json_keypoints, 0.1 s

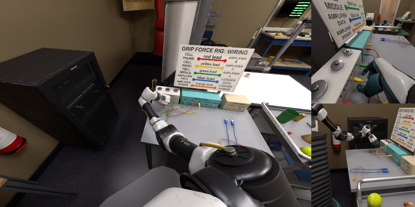R 561 -428 64, 43 -39 -81, -68 -74 0, 15, tips 15 26 125, 15 69 126, 6 44 72, -10 41 64, -21 39 58. Base. Camera 70 -45 650, 60 -35 -71, -50 -87 1
{"arm": {"points": [509.1, -380.9, 161.7, 572.8, -415.2, 64.4, 549.0, -441.2, 64.4], "thumb": [14.7, 25.9, 124.5], "index": [15.4, 68.7, 125.9], "middle": [6.0, 43.6, 72.4], "ring": [-10.0, 41.1, 63.7], "little": [-21.1, 38.9, 57.7]}, "base": [0.0, 0.0, 0.000]}

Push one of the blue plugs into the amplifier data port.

{"arm": {"points": [475.7, -371.4, 184.1, 538.8, -400.9, 84.8, 516.0, -428.5, 84.9], "thumb": [14.8, 25.5, 124.6], "index": [15.3, 68.6, 126.1], "middle": [6.1, 43.7, 73.9], "ring": [-10.1, 41.2, 64.9], "little": [-20.9, 38.9, 59.0]}, "base": [0.1, 0.0, 0.000]}
